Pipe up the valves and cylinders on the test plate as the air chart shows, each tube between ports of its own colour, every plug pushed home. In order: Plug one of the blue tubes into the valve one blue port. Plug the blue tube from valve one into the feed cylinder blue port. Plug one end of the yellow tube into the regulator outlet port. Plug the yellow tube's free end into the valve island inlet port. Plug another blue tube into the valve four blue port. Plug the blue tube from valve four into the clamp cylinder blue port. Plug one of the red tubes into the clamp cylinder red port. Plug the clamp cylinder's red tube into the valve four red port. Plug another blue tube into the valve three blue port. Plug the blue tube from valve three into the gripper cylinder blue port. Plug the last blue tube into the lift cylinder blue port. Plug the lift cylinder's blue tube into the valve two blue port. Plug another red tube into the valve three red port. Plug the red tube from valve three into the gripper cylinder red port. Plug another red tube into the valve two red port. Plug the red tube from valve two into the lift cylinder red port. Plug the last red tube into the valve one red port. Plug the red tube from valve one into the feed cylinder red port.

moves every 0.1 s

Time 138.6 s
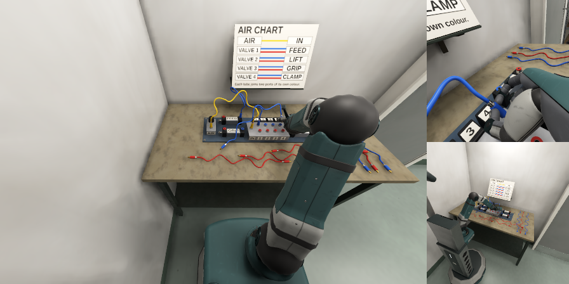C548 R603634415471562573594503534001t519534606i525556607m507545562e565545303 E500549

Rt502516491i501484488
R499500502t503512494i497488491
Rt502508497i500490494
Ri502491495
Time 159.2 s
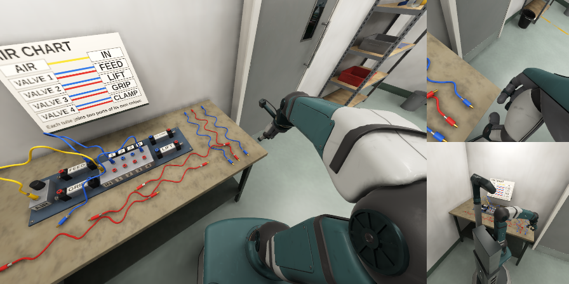C548 R557614354455589496571538560010t517529606i517565608m507543574e546532252 E500549

B500500580
B500500576
B500500571
B500500566
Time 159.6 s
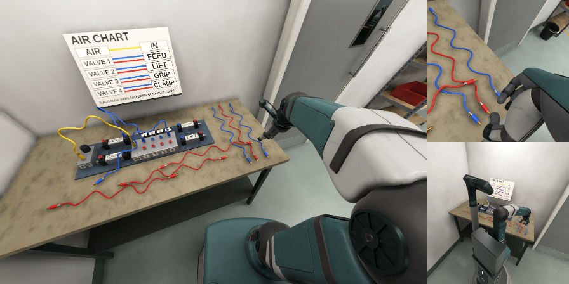C548 R557614354455589496571538560010t517529606i517565608m507543574e545532252 E500549

B500500561
B500500556
B500500550
R500500500 B500500544
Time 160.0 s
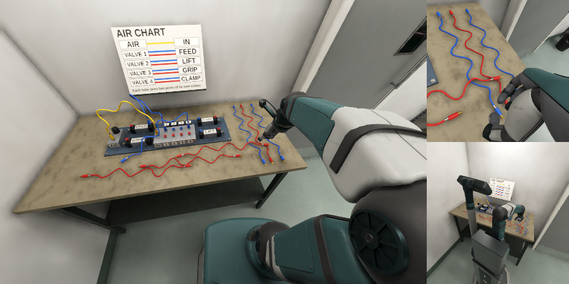C548 R557614354455589496571538560010t517529606i517565608m507543574e545532252 E500549

B500500537
R501500500 B500500530
B500500523
B500500516
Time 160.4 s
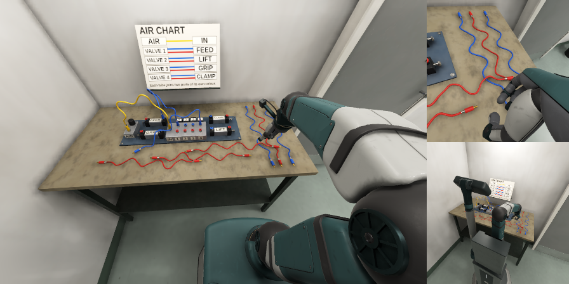C548 R557614354455589496571538560010t517529606i517565608m507543574e545532252 E500549

B500500509
hold
hold
hold
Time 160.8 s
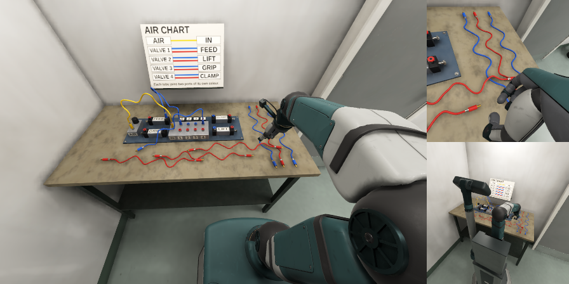C548 R557614354455589496571538560010t517529606i517565608m507543574e545532252 E500549

R489502502501497500500t500499500i500501500
R477504504502493500500
R463507506503488500500
R453509507503485500500
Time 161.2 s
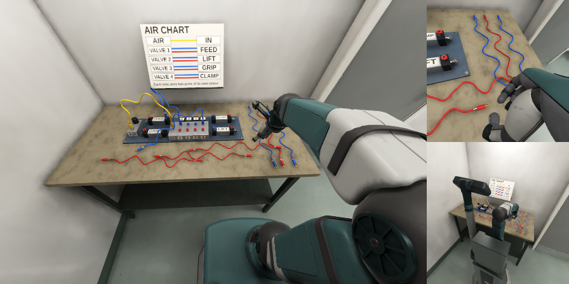C548 R549615355456590495565536567011t517528606i517566608m507544574e546532252 E500549

R445510508504484500500
R442511509504483500500
R440511508505482500500
R439511508505482500500
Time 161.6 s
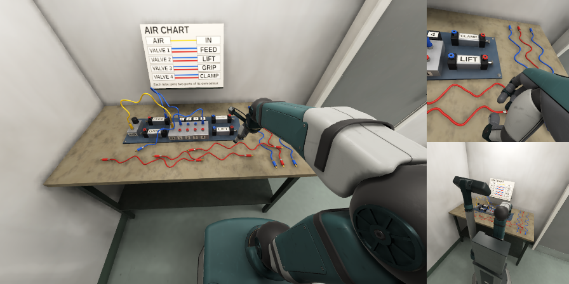C548 R528620358459590489547532582011t517528606i517566608m507544574e548532257 E500549

R438511508505483501500
R438511508504483501500
R438511507504484501500
R439511506504484501500
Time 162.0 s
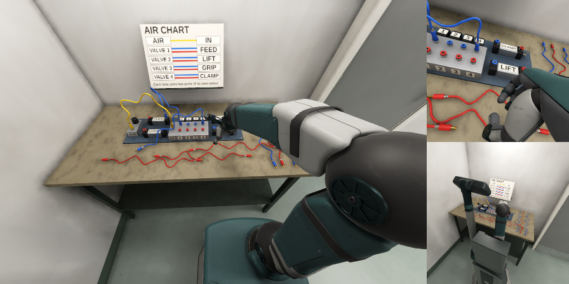C548 R504624362462591484526527593011t517528606i517566608m507544574e546532266 E500549

R439510506505484501500
R439510507505485501500
R439510507505485501500
R440510506505486501500
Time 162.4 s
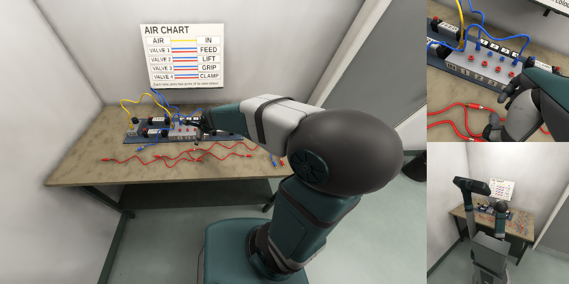C548 R481629365465592482505521598011t517528606i517566608m507544574e538533277 E500549

R440510506505486501500
R440510506505486500500
R440510506505486500500
R441510506505487501500
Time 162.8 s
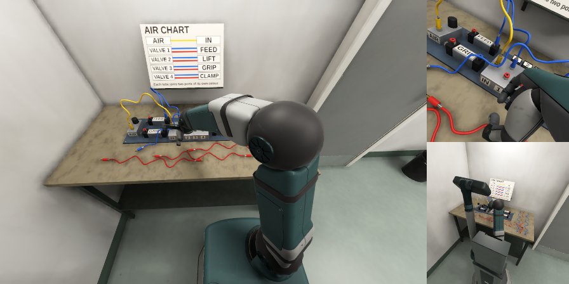C548 R458633368470593482486515598011t517528606i517566608m507544574e528538287 E500549

R441510506505488501500
R441509506505488501500
R441510506506487500500
R442510506506488500500
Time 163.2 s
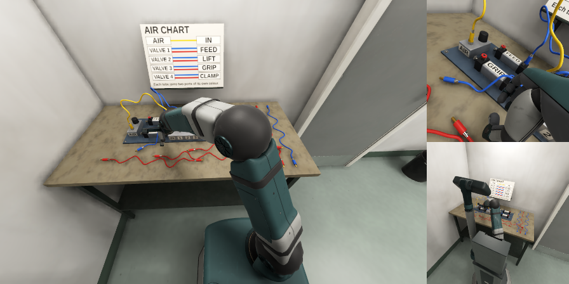C548 R435637371473595483469508595011t517528606i517566608m507544574e515546296 E500549

R443511506506489500500
R445512506505489500500
R452513505505490500500
R460515504505492500500
